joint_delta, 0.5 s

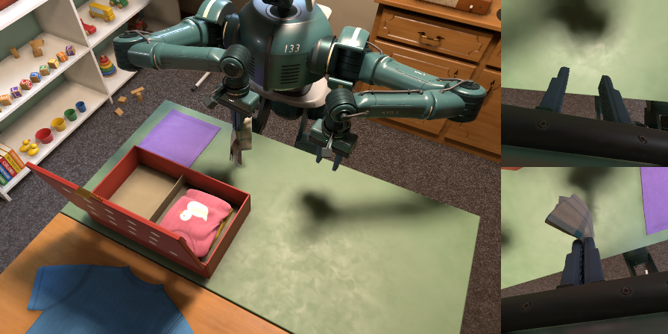R joints 105 18 -80 111 -73 98 107, 337 -12 182, 3 0 -100, -21 -98 0, 3. L joints 114 67 -99 131 106 -94 52, 327 247 131, 0 0 -100, -20 -98 0, 39. Torso joints 284. Base. Camera 996 314 946, -56 -25 -79, -39 92 -1

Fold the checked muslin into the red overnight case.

R522553507495511521535503
